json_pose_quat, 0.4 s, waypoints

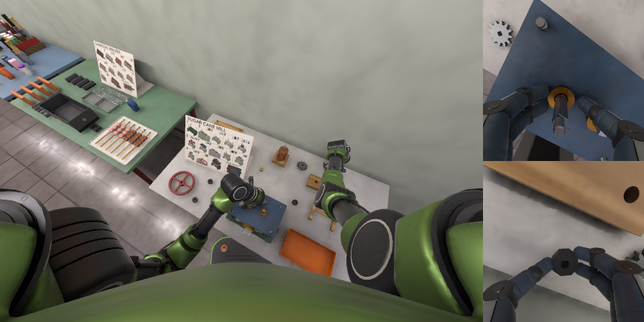R 562 -542 63, 0 0 -100, -4 100 0, 24, tips 0 -20 145, 12 21 146, -12 20 147. L 299 -47 219, 1 1 -100, 0 -100 -1, 35, tips 0 26 146, 12 -27 146, -12 -26 147. Base. Head 0 60. Camera 100 -2 954, 50 0 -87, 0 -100 0
{"right": {"position": [0.562, -0.542, 0.063], "rotation": [0.001, -0.019, 1.000, 0.000], "gripper": 0.024, "thumb": [0.000, -0.020, 0.145], "index": [0.012, 0.021, 0.146], "middle": [-0.012, 0.020, 0.147]}, "left": {"position": [0.299, -0.047, 0.219], "rotation": [0.004, -1.000, -0.001, -0.005], "gripper": 0.035, "thumb": [0.000, 0.026, 0.146], "index": [0.012, -0.027, 0.146], "middle": [-0.012, -0.026, 0.147]}, "base": [0.000, 0.000, 0.000], "head": [-0.001, 1.046]}

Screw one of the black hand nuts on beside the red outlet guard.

{"right": {"gripper": 0.009, "thumb": [0.000, -0.009, 0.141], "index": [0.012, 0.010, 0.143], "middle": [-0.012, 0.010, 0.144]}, "left": {"position": [0.303, -0.043, 0.288], "rotation": [0.004, -1.000, 0.004, -0.005], "gripper": 0.050, "thumb": [0.000, 0.034, 0.145], "index": [0.012, -0.033, 0.146], "middle": [-0.012, -0.033, 0.147]}, "head": [0.000, 1.046]}
